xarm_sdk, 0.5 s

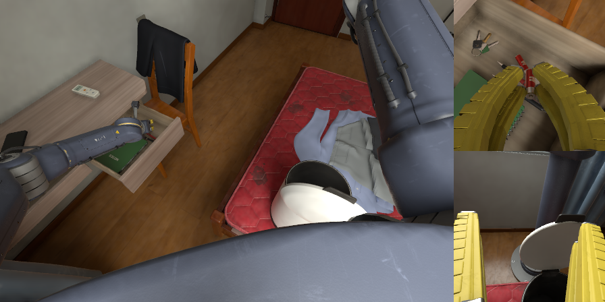R 183 -491 439, -60 76 -23, 79 62 -1, 110. L 806 189 97, 72 -8 -69, -11 -99 0, 10. Camera 88 -18 848, 53 -14 -84, -26 -97 0
right.set_servo_cartesian([182.9, -490.6, 439.4, -178.7, -76.5, 126.8])
right.set_gripper_position(849)
left.set_servo_cartesian([806.3, 188.5, 97.5, 179.8, -46.1, -5.9])
left.set_gripper_position(78)

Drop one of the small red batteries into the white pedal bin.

right.set_servo_cartesian([182.8, -490.5, 439.5, -178.6, -76.5, 126.8])
left.set_servo_cartesian([777.1, 189.9, 134.5, 179.3, -45.5, -5.6])
left.set_gripper_position(50)
